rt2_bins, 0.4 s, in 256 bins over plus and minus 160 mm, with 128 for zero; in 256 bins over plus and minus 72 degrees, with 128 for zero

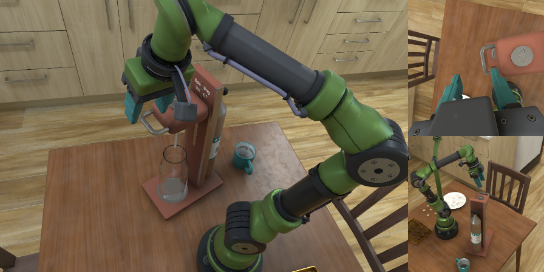R 249 -2 419, 31 -5 -95, -38 -92 -8, 50. Camera 11 289 783, 25 -61 -75, -86 -50 11

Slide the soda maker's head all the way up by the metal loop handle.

0 128 130 132 128 128 128 65
